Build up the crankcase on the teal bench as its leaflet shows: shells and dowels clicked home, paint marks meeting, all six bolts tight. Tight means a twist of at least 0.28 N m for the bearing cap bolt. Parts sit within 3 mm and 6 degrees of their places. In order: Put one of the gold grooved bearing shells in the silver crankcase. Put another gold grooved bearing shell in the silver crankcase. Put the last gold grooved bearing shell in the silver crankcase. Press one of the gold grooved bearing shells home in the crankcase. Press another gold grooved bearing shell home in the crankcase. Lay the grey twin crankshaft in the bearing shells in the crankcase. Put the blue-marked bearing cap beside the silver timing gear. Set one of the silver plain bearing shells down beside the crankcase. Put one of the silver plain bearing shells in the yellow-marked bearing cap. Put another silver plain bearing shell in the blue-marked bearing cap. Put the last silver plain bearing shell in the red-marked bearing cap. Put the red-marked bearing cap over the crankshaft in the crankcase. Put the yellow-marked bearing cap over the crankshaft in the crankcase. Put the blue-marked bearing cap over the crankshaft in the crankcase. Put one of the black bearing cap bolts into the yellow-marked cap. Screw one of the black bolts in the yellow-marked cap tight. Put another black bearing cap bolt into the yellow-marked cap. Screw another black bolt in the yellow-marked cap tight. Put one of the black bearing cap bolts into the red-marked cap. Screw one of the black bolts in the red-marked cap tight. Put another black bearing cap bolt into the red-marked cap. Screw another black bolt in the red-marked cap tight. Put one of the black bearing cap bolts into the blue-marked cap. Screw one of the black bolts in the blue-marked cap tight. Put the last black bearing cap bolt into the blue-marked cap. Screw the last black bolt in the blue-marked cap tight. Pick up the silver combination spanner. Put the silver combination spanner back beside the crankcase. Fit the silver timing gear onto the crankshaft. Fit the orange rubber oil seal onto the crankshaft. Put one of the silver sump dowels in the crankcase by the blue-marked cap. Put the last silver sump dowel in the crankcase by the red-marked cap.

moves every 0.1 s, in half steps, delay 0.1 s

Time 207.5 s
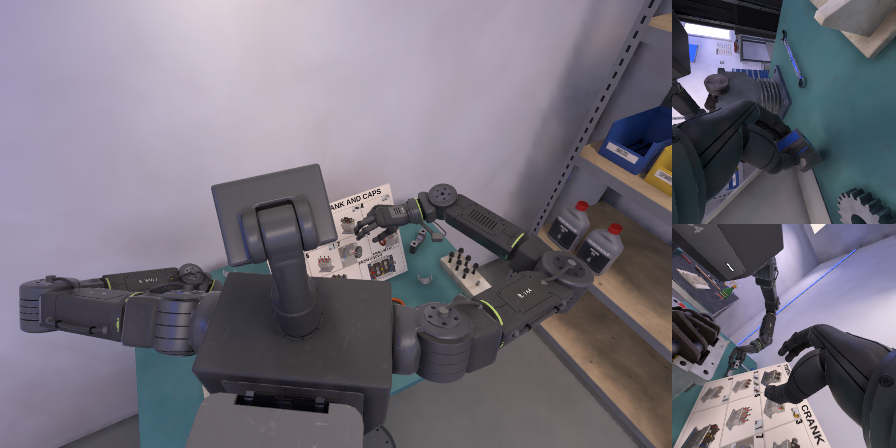C546 R507669402437578500425439475044t513511604i520567605m505567605r492534556l482533550e596650351 L425726387547576546431499572015t513479605i520452605m505452604r491464547l482465543e351646342

L488510488514500486500
L488512488512500488500
L488512488508500492500
L486514488
L486514488
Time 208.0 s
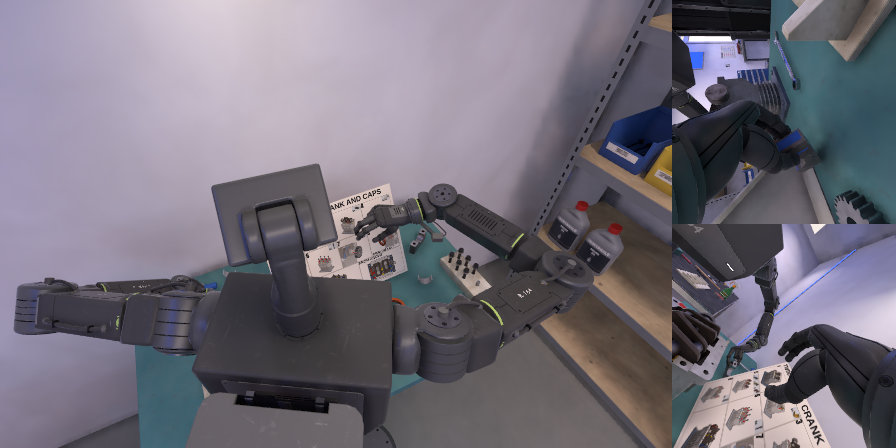C546 R507669402437578500425439475044t513511604i520567605m505567605r492534556l482533550e596650351 L423728385554567551431500572015t513479605i520452605m506452605r491464547l482465543e350646340

L488514488
L488516488
L490516488
L490516488
L490516488
